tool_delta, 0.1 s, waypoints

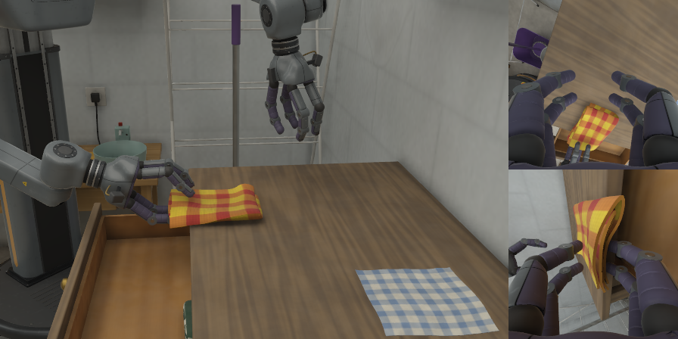R -151 509 1077, 93 34 11, -34 94 -4, 33, tips 22 -26 176, 22 26 176, -22 28 176, -22 -28 176. L 105 380 1199, 18 98 2, 52 -7 -85, 59, tips 22 39 176, 22 -39 176, -22 -39 176, -22 39 176. Camera 1314, 1 38 93, 100 -1 0

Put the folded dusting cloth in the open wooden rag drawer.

R500506500500500500484t500508500i500491500m500492500r500506500 L500500500500500499501t500501500i500500500m500501500r500500500
